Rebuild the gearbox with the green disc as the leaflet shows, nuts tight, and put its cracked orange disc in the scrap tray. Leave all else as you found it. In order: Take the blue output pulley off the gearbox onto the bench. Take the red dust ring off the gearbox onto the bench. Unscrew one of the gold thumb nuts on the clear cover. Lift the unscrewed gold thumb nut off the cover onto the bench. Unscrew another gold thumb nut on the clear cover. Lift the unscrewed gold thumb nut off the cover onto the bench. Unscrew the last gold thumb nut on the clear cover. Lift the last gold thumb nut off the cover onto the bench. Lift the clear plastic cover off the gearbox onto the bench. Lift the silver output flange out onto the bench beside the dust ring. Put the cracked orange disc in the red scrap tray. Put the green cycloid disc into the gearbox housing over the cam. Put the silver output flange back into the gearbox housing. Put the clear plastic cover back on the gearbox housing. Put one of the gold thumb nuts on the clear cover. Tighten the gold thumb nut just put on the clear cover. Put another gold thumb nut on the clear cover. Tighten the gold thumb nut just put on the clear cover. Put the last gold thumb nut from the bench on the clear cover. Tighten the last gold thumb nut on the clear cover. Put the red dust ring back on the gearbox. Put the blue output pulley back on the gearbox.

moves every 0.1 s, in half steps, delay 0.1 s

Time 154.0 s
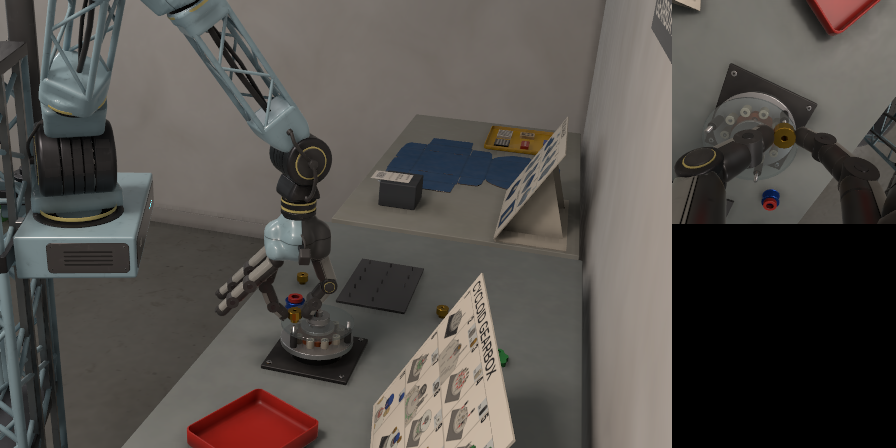C522 R491669567500600500401500487019t500478676i530626655m500520680r470627655e422512541

R500492500m500490497
Rt500506499m500489496
R500500500t500509497m500489496
Rt500511496m500489496
R502492501500506500500t500509497i500496504m500486495r500496503
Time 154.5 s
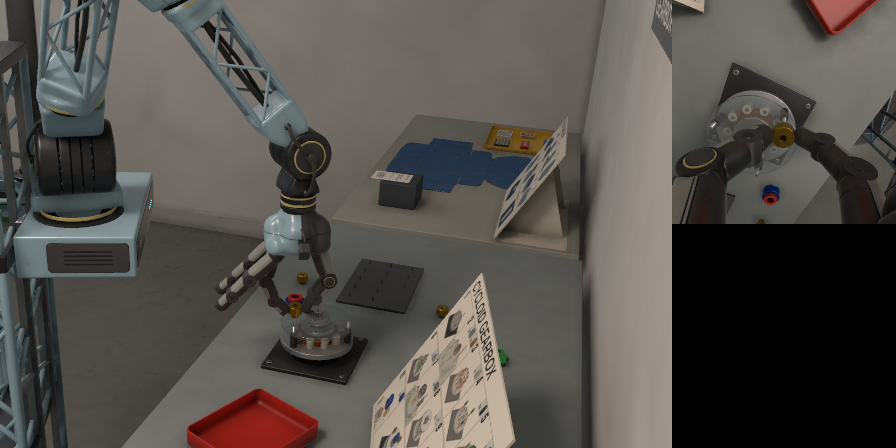C522 R492668567500600500401500487019t500478676i530626655m500520680r470627655e420512541

R508480498500516500500t500515494i500493506m500475489r500493506
R518476497500538500500t500521491i500493506m500465483r500490508
R529486494500564500500i500493506m500466483r500492506
R540500493501584502500i500492506r500494504
R546510494500594500500t500520492i500492506m500467484r500498502
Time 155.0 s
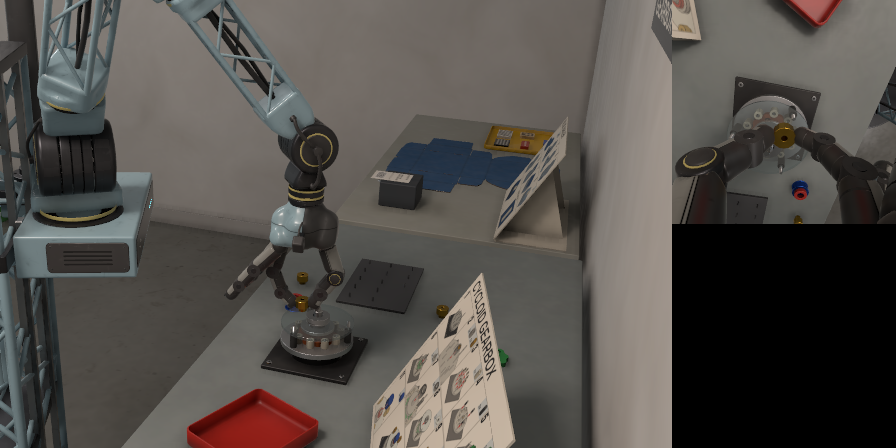C522 R497665566500600500404500528017t500479676i530617664m500519679r470608670e423509546

R548514493498596501500i500492506r500501500
R548514493498598501500i500492505r500502499
R546514494500598500500i500492505
R545514492499598498500
R547516491499598498500i500494503
